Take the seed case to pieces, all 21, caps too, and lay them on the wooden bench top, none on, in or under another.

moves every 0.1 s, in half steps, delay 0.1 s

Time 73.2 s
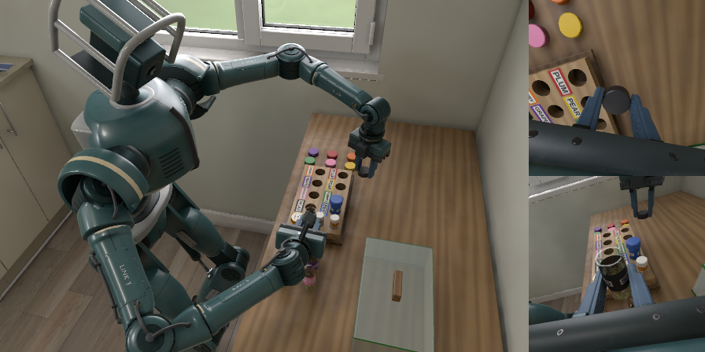C542 R515703426531534589594500467029e432684341 L562717485499600500570500429036e508650536

R485504398500504500500e449482474 L515582504
R486514400500504500500e456484479 L504560500
R490532407500504500500 L500536500
R490558431 L500518500
R494584456 L500506500500500500516
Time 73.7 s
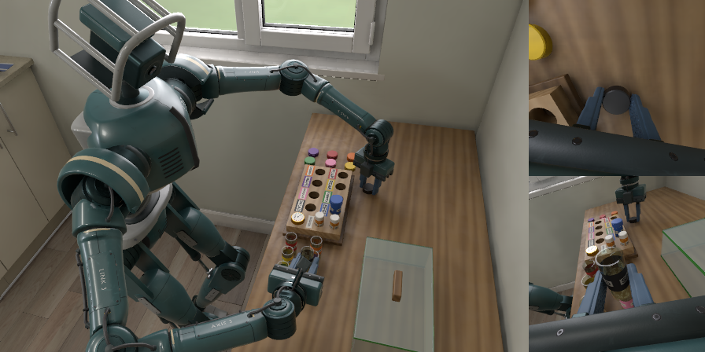C542 R511706398534534588593500464029e419681335 L567735487500600500570500429036e509660531

R497590481 L500504500
R500584496 L499502498
R501560502
R501536502 L501498497
R500516500 L500480500
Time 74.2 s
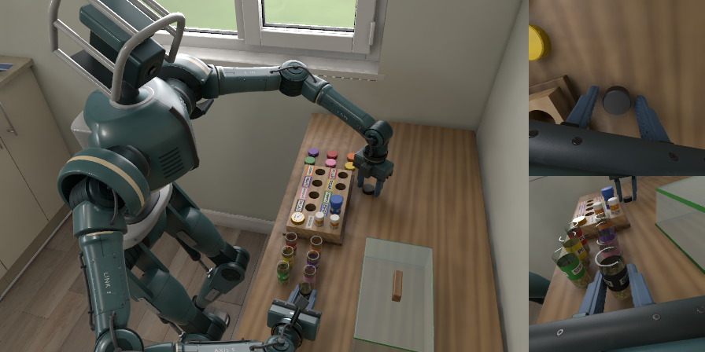C542 R510727393534534588593500464029e419689339 L567736487500600500570500429051e509660531

R500504500498500501519 L499454498
L492428488
R500500500500500500500 L480414478
L461422461
R500496500 L443440443
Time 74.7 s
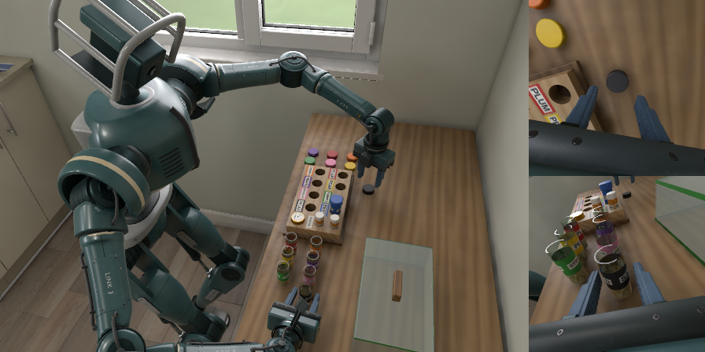C542 R510729392534534588593500464048e419689340 L564721484500600500570499429052e509653534

R500486496 L433458433
R497470490 L430468430
R495448485 L427478429e504476476
R492430479e484460477 L430486430500502500500e505480470
R491422478 L443494443
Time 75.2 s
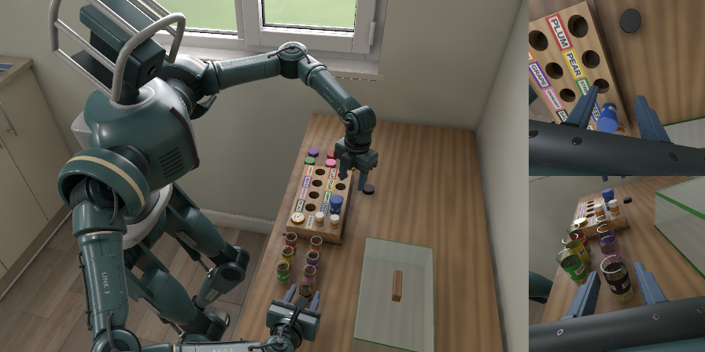C542 R509724391534534588593500464048e418686337 L548710469500600500570499429052e509645531

R492426479 L461498461
R494442483 L479502479
R496460488
R499480494
hold
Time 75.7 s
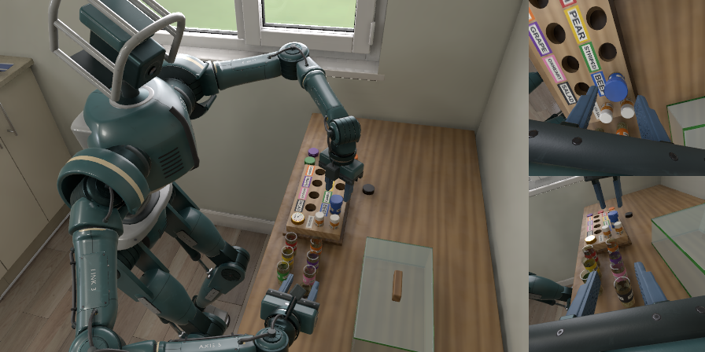C542 R507706386534534588593500464048e414678333 L537709457500600500570500428052e510644527

hold
hold
L500516500
R502502504 L501532502
R507500519 L501538502
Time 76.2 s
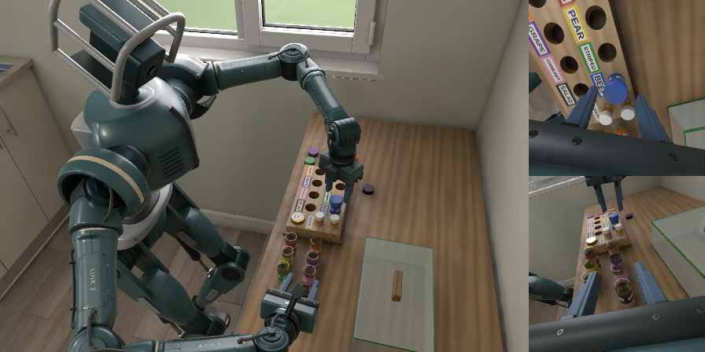C542 R507704385534534588593500464048e414677333 L537711457500600499570500428052e510645527

R515498539500498500500 L499534503502500499460
R527498567 L499520503502500499460
R536500585500498500500 L500508500500500500460
R537498593500496500500 L500502500500500500460
R538496595500496500500 L500502500500500500490
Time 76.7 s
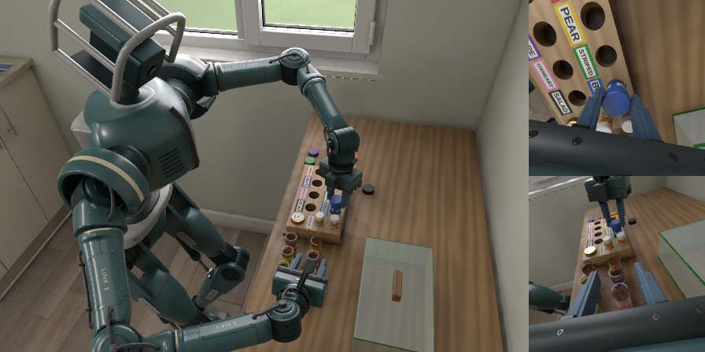C542 R514704402532534588594500466048e422681336 L537717458500600500570500428036e510648526

R541496596500496500500 L500502500500502500490
R538498595e566506534 L500498500500502500490
R538500595500498500500 L500486500
R539498592500498500500 L500468500
R539498597500496500500 L500448500
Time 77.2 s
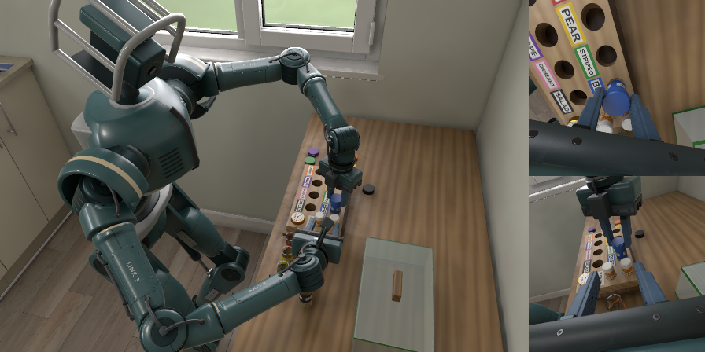C542 R525704428529534590595500470048e440684345 L537715458500600500569500428036e510648526

R538498595 L501434502
R535498588500498500500 L504428509
R529498581 L506428517
R527500576 L507446523
R523500573499500498500 L506466521
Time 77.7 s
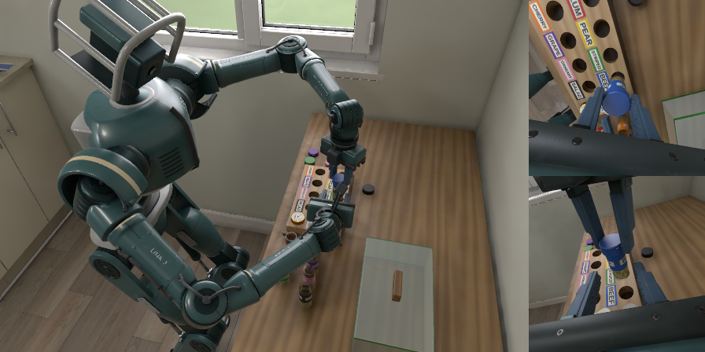C542 R534703451526534590596500472048e456685361 L537699460501600500569500428036e509640529

R519498562 L504486513
R514500547500500500500
R507500523
R502500508
R500500500
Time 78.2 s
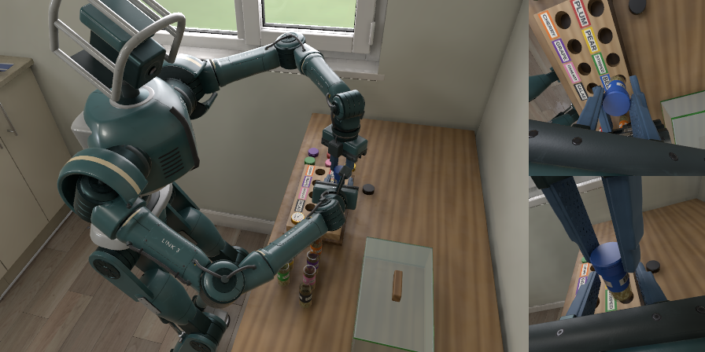C542 R538703466526534590596500472048e464685372 L538694463500600500569500428036e508638532

hold
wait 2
R500500500500500500460
R500500500500500500460
R500500500500500500460
R500500500500500500464
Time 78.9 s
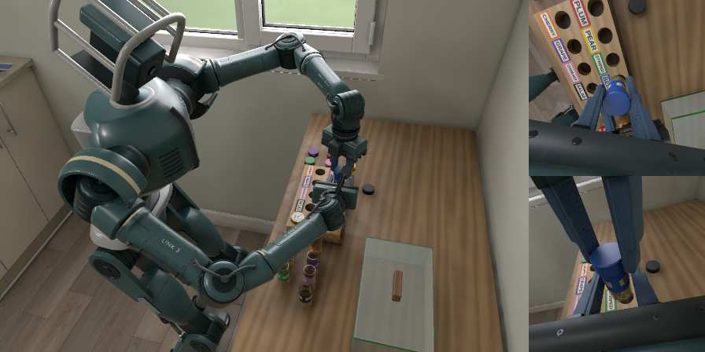C542 R538703466526534590596500472032e464685372 L538694463500600500569500428036e508638531

hold
hold
L500488500
L500470500
L505464502
L514478506
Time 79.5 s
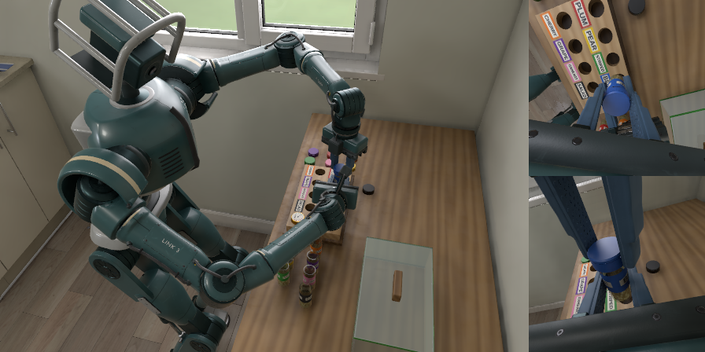C542 R538703466526534590596500472029e464685372 L538693463500600500569500428036e508637531

R493500490 L532504515500498500500
R482500473 L551534526
R468500449500502500500 L563556531498498501500
R455498427 L568566533498498501500e507530492
R446498413500502500500 L563576533
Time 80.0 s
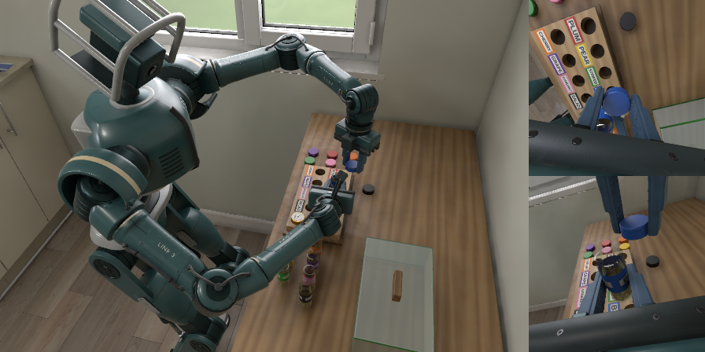C542 R536703461526534590596500472029e460685365 L547693467500600500570500428036e508640531

R441500409500502500500e429494424 L554584527
R441500409500502500500e424490428 L542592522
R441500409501502502500 L529598514
R442500410501502502500 L514598506
R441500409500502500500 L504592503500498500500
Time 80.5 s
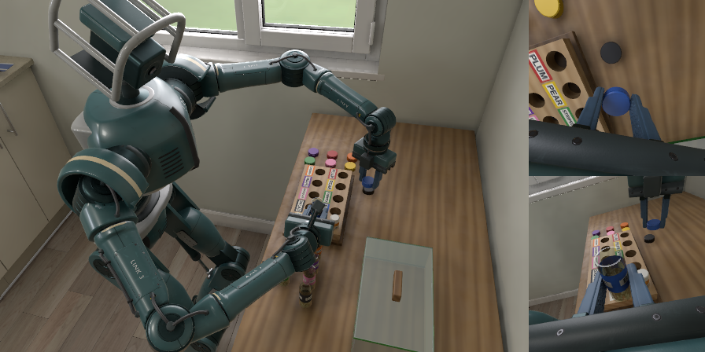C542 R519703435530534589595500468029e440684345 L563719475500600500570500429036e510652527

R441500409500504500500 L500572500
R442500410 L499546498
R442506410500502500500 L500524500
R442518410500504500500
R451542424 L500504500500500500516
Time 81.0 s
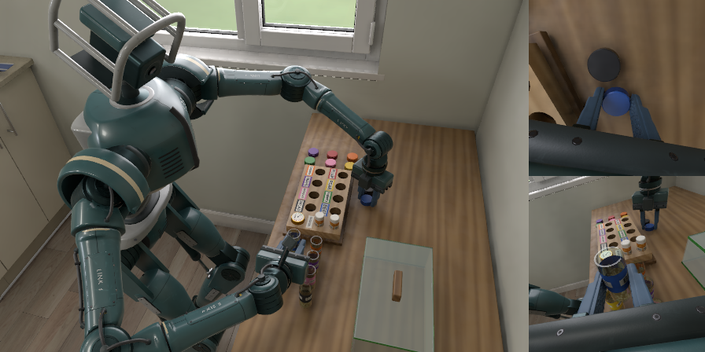C542 R504703412532535588594500465029e415679334 L563736475500600500571500429036e510660524

R466572445 L500502500
R480588470e485518505
R492590488e501528511
R498576496e509530513 L502492499
R500552500 L502472499
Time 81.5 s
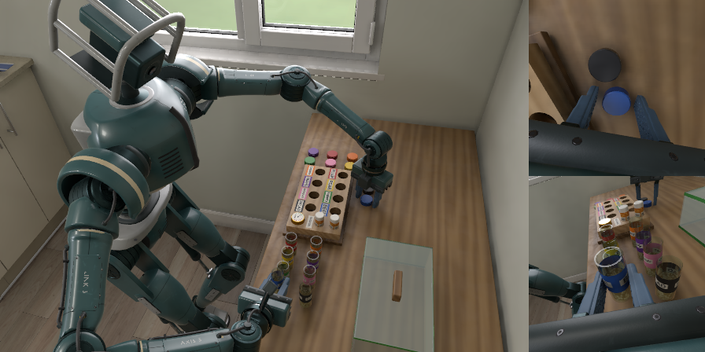C542 R494722397534534588593500464029e406681333 L563736475500600500571500429051e510660524

R500526500 L498444496
L495420494
R500500500500500500519 L485416483500504500490
L471428468500508500500
L460450455500514500500
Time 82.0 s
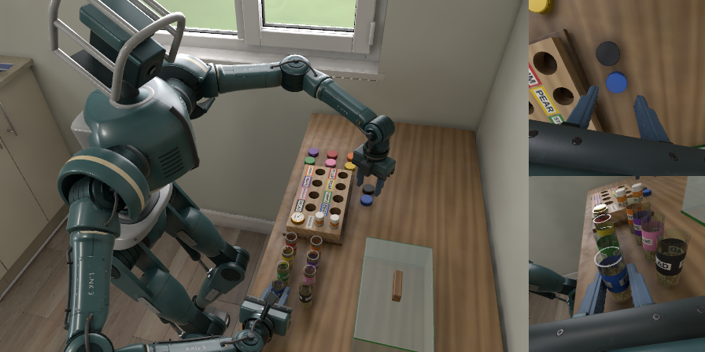C542 R494729397534535588593500464029e407684335 L563722474500600500571500429050e510652527

L455474451500524500500
R497488495 L448490445501530502500
R496468487 L438498435501532502500
R493444477 L433500428500530500500e503490465
R488422468 L434502426498530501500
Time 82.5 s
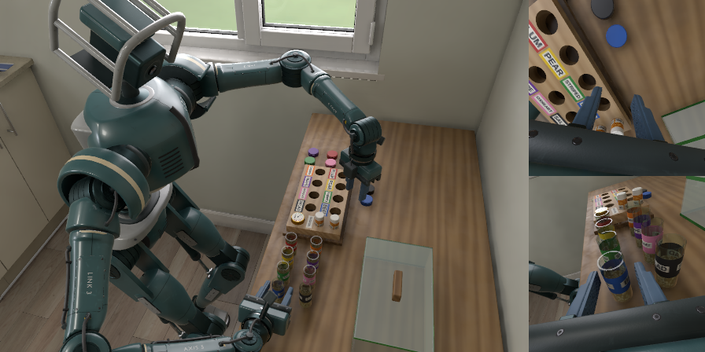C542 R493726396534535588593500464048e406682334 L548713459500600500552500415042e511648523

R488408462 L445502438498526501500
R487404460 L457502454500518500500
R488416466 L475500472500510500500
R490436476 L490500489
R495462485
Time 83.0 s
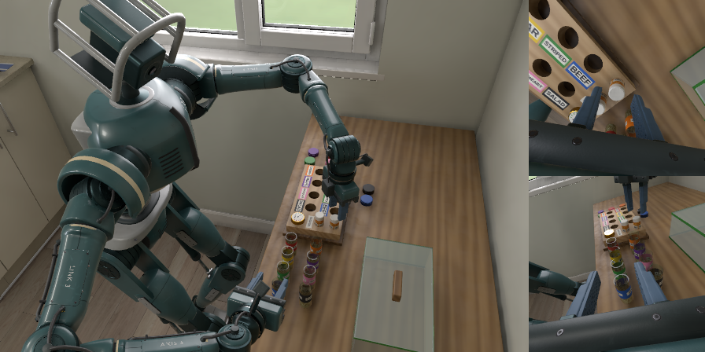C542 R490704387534535587593500464048e398669329 L535713444500600500534500406042e511647514

R497486495
hold
hold
L500520500500502500500
L501538502
